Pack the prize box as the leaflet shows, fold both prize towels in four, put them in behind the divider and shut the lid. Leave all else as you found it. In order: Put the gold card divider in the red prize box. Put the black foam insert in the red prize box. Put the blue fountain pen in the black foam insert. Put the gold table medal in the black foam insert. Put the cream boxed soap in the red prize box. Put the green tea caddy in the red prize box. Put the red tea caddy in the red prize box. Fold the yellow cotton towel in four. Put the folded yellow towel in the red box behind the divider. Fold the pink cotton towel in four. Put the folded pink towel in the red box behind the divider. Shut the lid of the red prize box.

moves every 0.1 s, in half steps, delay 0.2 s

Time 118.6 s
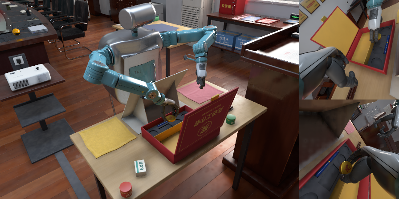C532 R522690508512598483579501561049t516517625i521580626m504581625e441607484 L564663539500600500495500600019t517477606i517430608m506456574e594612630

R517542515
R502528502
hold
hold
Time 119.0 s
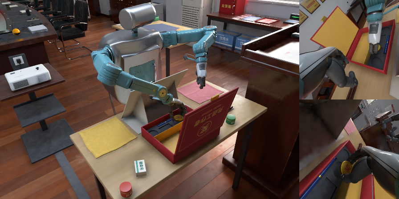C532 R530697514514597481579500561049t516517625i521580626m504581625e448612485 L564663539500600500495500600019t517477606i517430608m506456574e594612630

hold
hold
R498500500495500497500
R496500503490500492500e489510496
R495498505488500490500
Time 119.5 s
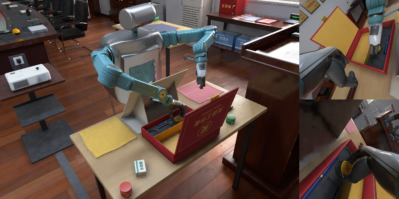C532 R530698514515597480579500561049t516517625i521580626m504581625e448613485 L564663539500600500495500600019t517477606i517430608m506456574e594612630

R496498503490502490500
R498508500
R500516500498500498500
R500518500
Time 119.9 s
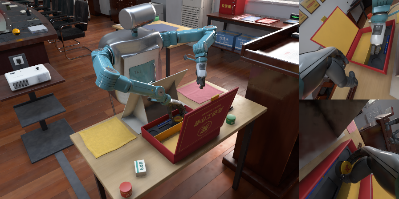C532 R529698514521594473580499560049t516517625i522580626m504581625e444618484 L564663539500600500495500600019t517477606i517430608m506456574e594612630

R500514502
R498508502
R497504505
R495502507
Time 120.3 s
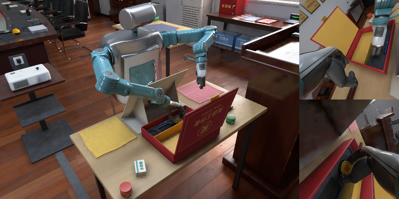C532 R529701514521594473580499560049t516517625i521580626m504581625e444621484 L564663539500600500495500600019t517477606i517430608m506456574e594612630

R495502507
hold
hold
R498502500
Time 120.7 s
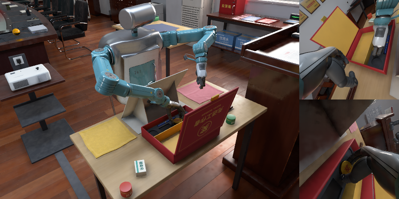C532 R529701515521594473580499560049t516517625i521580626m504581625e444622484 L564663539500600500495500600019t517477606i517430608m506456574e594612630

hold
hold
R500498500500500500500
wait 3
R500500500t500505500i500497500m500499500
Rt500501500i500499500
Rt500499500i500501500m500501500
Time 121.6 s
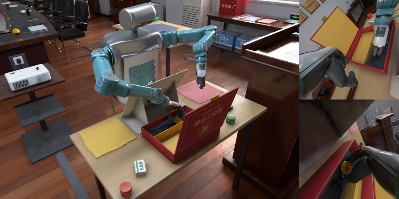C532 R528701515522594473580499560049t516517625i521580626m504581625e443622484 L564663539500600500495500600019t517477606i517430608m506456574e594612630

Rt500498500i500502500m500502500
Rt500495500i500504500m500504500
Rt500495500i500504500m500504500
Rt500493500i500506500m500504500
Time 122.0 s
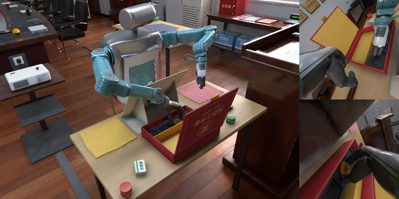C532 R528701515522594473580499560051t516516625i521581626m504583625e443622484 L564663539500600500495500600019t517477606i517430608m506456574e594612630

Ri500504500m500501500
Rt499497500i500502500
Ri500499500
Ri500498500
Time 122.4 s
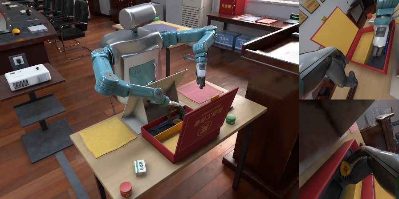C532 R528701515521594473580499560063t515509625i521587626m504586625e443622484 L564663539500600500495500600019t517477606i517430608m506456574e594612630

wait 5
R500496500
R500486500
R498478500
R498474500
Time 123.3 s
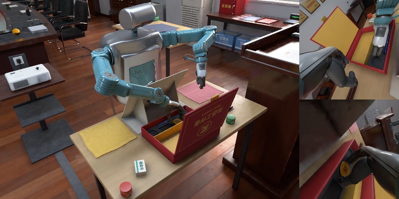C532 R528700515522594473580499560062t515508625i521585626m504586625e443621484 L564663539500600500495500600019t517477606i517430608m506456574e594612630

R500476500
R500486500
hold
hold
